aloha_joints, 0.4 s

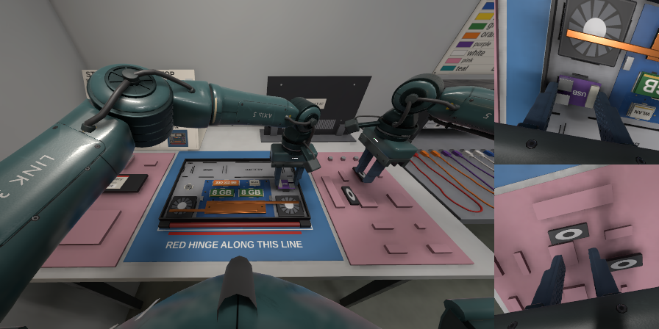R joints 109 68 -103 108 -82 93 -49, 420 -335 90, 0 0 -100, 100 -3 0, 30. L joints 105 -14 -111 63 -64 76 68, 449 -136 39, -1 0 -100, 4 100 0, 46. Torso joints 249. Base. Head -2 41. Camera 113 -3 402, 75 -3 -66, -4 -100 0
[1.838, -0.248, -1.943, 1.094, -1.122, 1.323, 1.193, 0.42, 1.909, 1.192, -1.796, 1.892, -1.426, 1.618, -0.848, 0.28, 0.249, 0.000, 0.000, 0.000, -0.041, 0.719]

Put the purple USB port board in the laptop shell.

[1.848, -0.252, -1.963, 1.094, -1.101, 1.308, 1.196, 0.33, 1.909, 1.192, -1.796, 1.892, -1.426, 1.619, -0.848, 0.28, 0.248, 0.000, 0.000, 0.000, -0.040, 0.719]
